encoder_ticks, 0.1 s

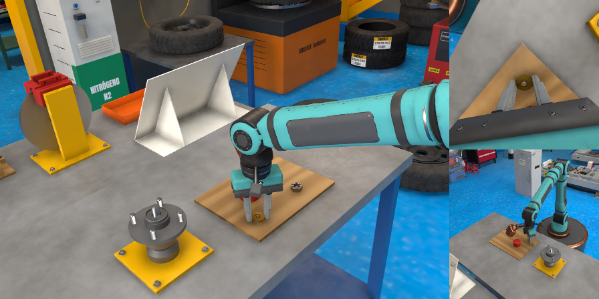R joints -20 8 102 0 70 42, 688 223 28, 0 0 -100, 38 92 0, 33. Camera 31 674 689, 75 -43 -51, -53 -85 -7
1826,2144,3206,2048,2840,2526,33

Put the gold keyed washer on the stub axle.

1825,2142,3197,2048,2852,2532,23
